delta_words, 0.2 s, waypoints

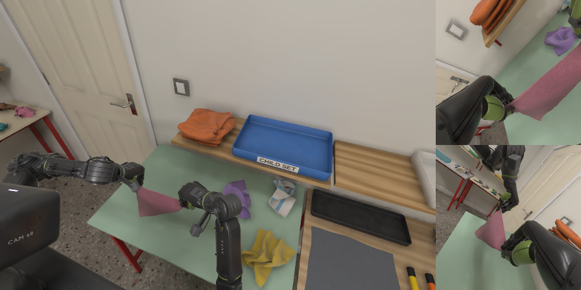R -118 660 423, -31 92 26, -72 -40 57, 0, tips 15 37 125, 23 49 125, 4 51 126, -13 47 121, -28 49 109. L -308 659 502, -14 99 6, -40 0 -92, 0, tips 14 -37 125, 22 -53 126, 4 -50 127, -12 -47 122, -28 -49 110. Base. Camera 923, 0 67 75, 100 0 0

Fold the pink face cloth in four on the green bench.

R left 1 away 3 tipaway 1 ccw 1 tipleft 1t502523490i497488495m500493496r500501500l500500500 L away 2 tipaway 1 ccw 1 tipleft 1t503476491i498515494m500509495r500500500l500500500 B500500500
